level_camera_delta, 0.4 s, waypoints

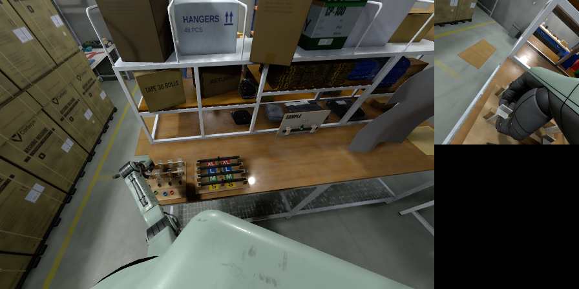R -443 835 489, 0 100 0, -12 0 99, 22, tips 19 32 148, 31 73 150, 8 74 150, -13 48 79. Base. Head -69 49. Camera 911, 0 75 66, 100 0 0

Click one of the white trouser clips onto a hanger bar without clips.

R500499499500500500481t502520495i498489497m499492496r500500496 B500500500
